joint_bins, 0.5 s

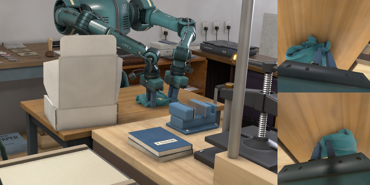R joints 93 10 -120 62 117 -65 -45, 540 -58 19, -10 11 -99, -99 3 10, 18. L joints 83 11 -101 58 99 -76 -46, 544 49 18, -10 -10 -99, 99 -4 -10, 15. Torso joints 419. Base. Camera 1969 -1110 561, -79 55 -27, 56 83 4

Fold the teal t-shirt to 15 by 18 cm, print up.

128 129 128 129 127 129 129 23 128 127 127 128 127 128 129 19 128 128 128 128
